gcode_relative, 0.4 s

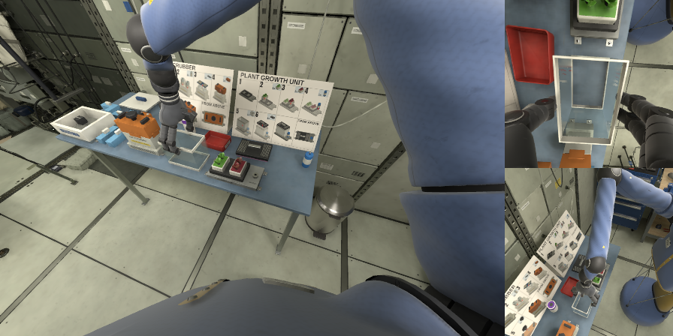R 662 271 121, 4 12 -99, -94 35 0, 94, tips 0 -60 177, 15 56 178, -15 56 178. Camera 133 -3 575, 64 -1 -77, -2 -100 0

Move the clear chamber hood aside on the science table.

G91 G1 X0.1 Y0.7 Z-1.7 A0.0 B0.0 C0.0 S78.6
